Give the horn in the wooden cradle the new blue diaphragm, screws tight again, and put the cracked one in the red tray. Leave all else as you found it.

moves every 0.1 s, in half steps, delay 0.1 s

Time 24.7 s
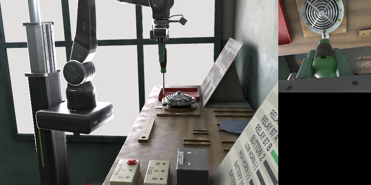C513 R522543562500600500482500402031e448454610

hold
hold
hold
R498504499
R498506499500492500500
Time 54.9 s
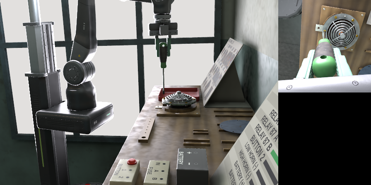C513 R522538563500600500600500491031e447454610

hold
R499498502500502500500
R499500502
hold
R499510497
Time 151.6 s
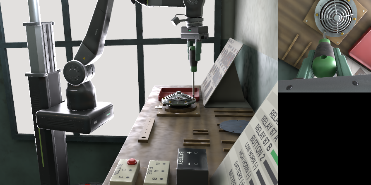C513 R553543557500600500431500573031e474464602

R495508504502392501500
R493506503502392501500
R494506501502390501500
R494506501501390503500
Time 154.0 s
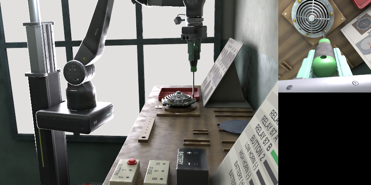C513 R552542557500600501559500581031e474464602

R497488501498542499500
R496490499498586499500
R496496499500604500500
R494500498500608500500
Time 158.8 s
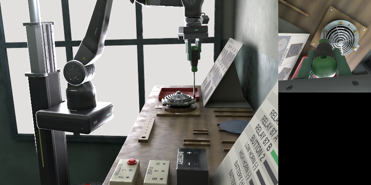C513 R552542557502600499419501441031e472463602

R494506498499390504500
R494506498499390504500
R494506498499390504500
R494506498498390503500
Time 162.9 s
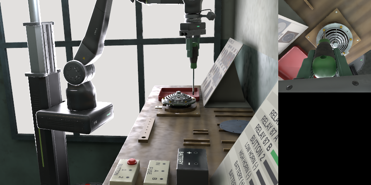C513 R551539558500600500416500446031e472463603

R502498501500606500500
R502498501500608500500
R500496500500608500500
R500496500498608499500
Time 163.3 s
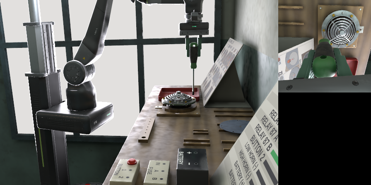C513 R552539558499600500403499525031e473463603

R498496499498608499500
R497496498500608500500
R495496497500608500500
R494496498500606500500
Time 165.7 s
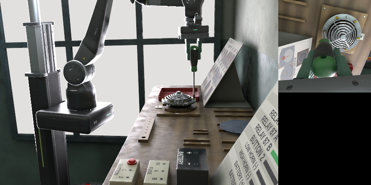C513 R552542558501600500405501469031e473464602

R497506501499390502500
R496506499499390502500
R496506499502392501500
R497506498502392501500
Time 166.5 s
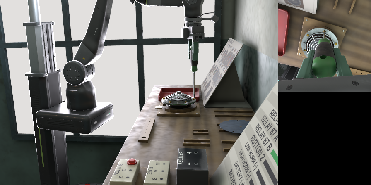C513 R552542557501600500540500408031e473464602

R497506498500392500500
R499506497500392500500
R501506498499390502500
R501506498499390502500
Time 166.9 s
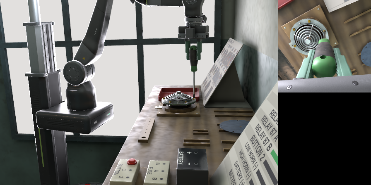C513 R552542557501600500595500467031e474464602

R500506500500392500500
R500506500498392499500
R499506502498392499500
R501506503500392500500
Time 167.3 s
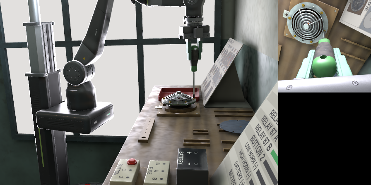C513 R552542556501600500588499547031e474464602

R501504503500398500500
R501498503500436500500
R499490502500486500500
R497488501500542500500
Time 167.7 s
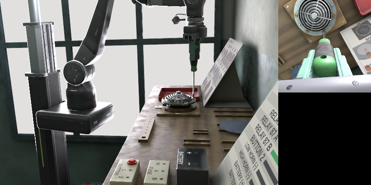C513 R553542557500600500558500582031e474464602

R494492498500586500500
R494496498500604500500
R496498499500606500500
R497498501500606500500
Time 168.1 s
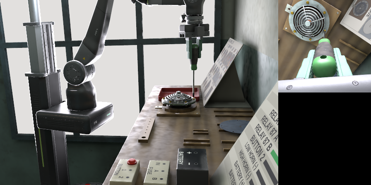C513 R552541556500600501597500522031e473464602

R497500501500608500500
R494498501500608500500
R494498501500608500500
R496498502500608500500
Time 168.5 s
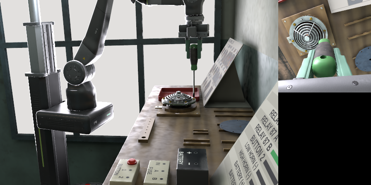C513 R552541557501600500582500443031e473464602

R498498503500606500500
R497498505500606500500
R497498505500608500500
R497498505500608500500
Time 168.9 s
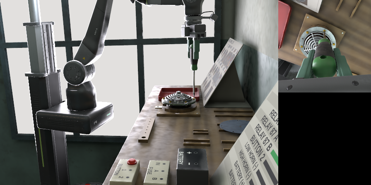C513 R552541557500600500514500401031e473463602

R497498505502608501500
R498498503500608500500
R501498503500608500500
R499498504500606500500
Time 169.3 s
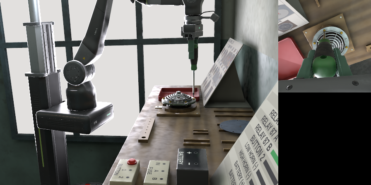C513 R552541558500600500436500423031e473463603

R501498503500606500500
R501498503500608500500
R502498501501608498500
R502498501499608497500
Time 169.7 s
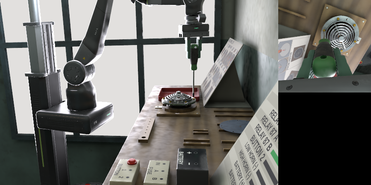C513 R552541558500600500400500495031e473464603

R502498501500608500500
R500498500500608500500
R501500498500606500500
R499498497500606500500
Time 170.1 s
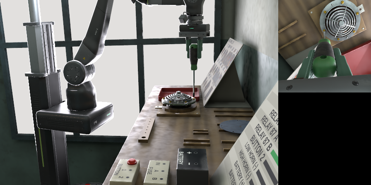C513 R553541558500600500428500570031e474464602

R499498497500608500500
R499498497500608500500
R498500499500600500500
R497506501500562500500
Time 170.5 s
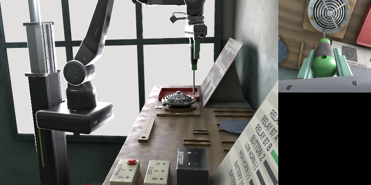C513 R553541557500600501501499600031e474464602

R497512501498514499500
R498510503498458499500
R498506503500412500500
R498506503499394502500
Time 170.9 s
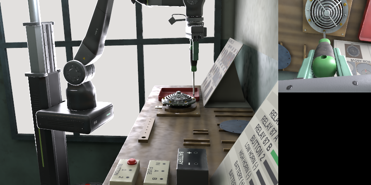C513 R553542557500600500476500597031e474464602

R498506503500392500500
R496506502500390500500
R496506502500390500500
R496506502500390500500
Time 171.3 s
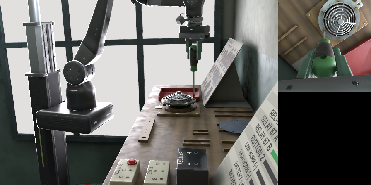C513 R553542558500600500413500549031e473464602

R496506502500398500500
R497506501500436500500
hold
hold
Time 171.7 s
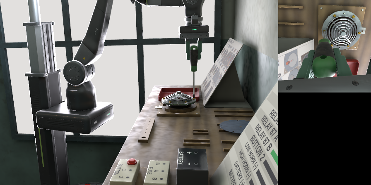C513 R552542558500600500400500503031e473464602

R499506502500498500500
R499506502500490500500
R497506501500452500500
R497506501500412500500
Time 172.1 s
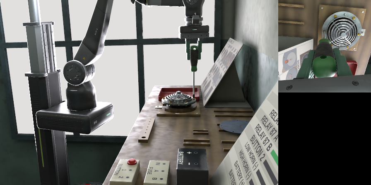C513 R552542558500600500401500487031e473464602

R497506501500394500500
R496506499500392500500
R496506499500390500500
R497506498500390500500
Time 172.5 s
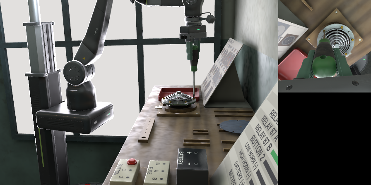C513 R552542558500600499441500419031e473463602

R498506499500390500500
R498506499500390500500
R498506499500390500500
R499506497500390500500
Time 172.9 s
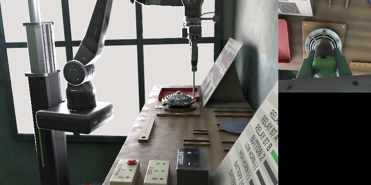C513 R551542557501600500520499402031e473464602

R499506497499390502500
R499506497499392502500
R501506498499392502500
R501506498500390500500
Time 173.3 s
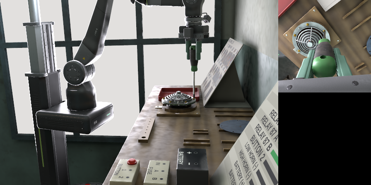C513 R552542556501600500586500448031e474464602

R500508500500390500500
R500508500500390500500
R499508502499390502500
R499506502499390502500
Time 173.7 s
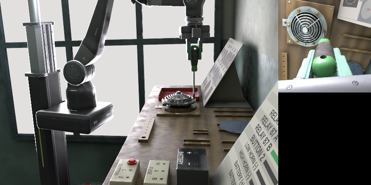C513 R552542556500600500596499528031e474464602

R499506502500390500500
R499506502500398500500
R497506501499436502500
hold
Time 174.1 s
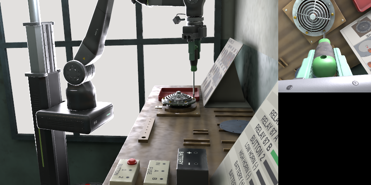C513 R553542557500600501557499582031e474464602

hold
hold
R497498501
R497490501499506502500
R497486501500540500500
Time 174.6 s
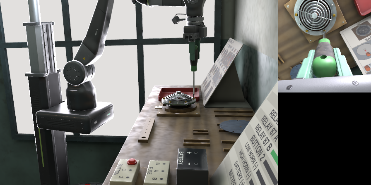C513 R553541556500600500557500582031e474464602

R496486502498578499500
R494488501500596500500
R496490502500598500500
R498490503500598500500
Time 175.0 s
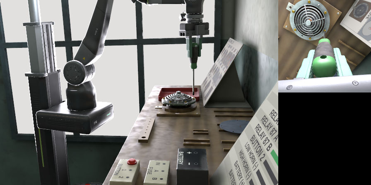C513 R552539557500600500596500528031e473464602

R498490506500592500500
R498494503500556500500
R497496501500518500500
R497498501500504500500
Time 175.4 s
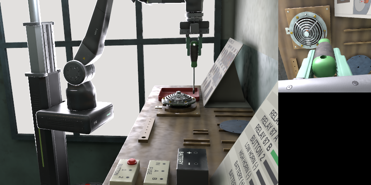C513 R552538557500600500599500485031e473464602

hold
hold
R497510498
R496520495
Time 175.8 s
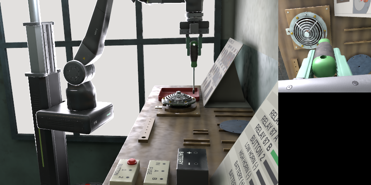C513 R552539557500600500599500484031e473464602

R496522495500502500500
R498516499500494500500
R499508502500458500500
R502506501500420500500
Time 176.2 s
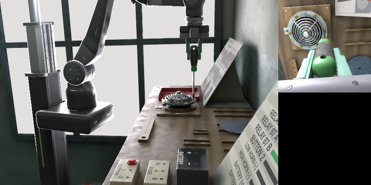C513 R552542556500600500600500497031e474464602

R502506501500404500500
R501506503500400500500
R499506504500398500500
R501504503500406500500
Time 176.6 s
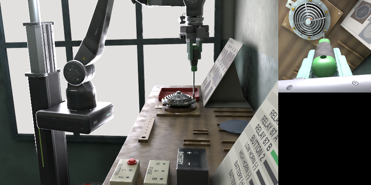C513 R552542556500600500575500566031e474464602

R501496503502442501500
R499486502502486501500
R499482502500540500500
R502484504498582499500
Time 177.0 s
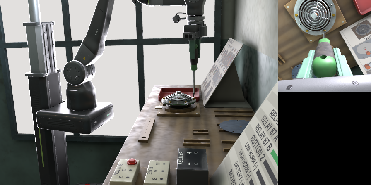C513 R553540557500600500567500574031e474464602

R502488511500598500500
R499490519500600500500
R496490524500600500500
R492490529500600500500
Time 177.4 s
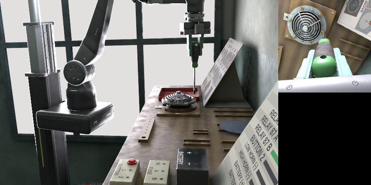C513 R553538560500600500600500508031e473463604

R487492533500600500500
R483494535500600500500
R482496534500600500500
R482498529500600500500
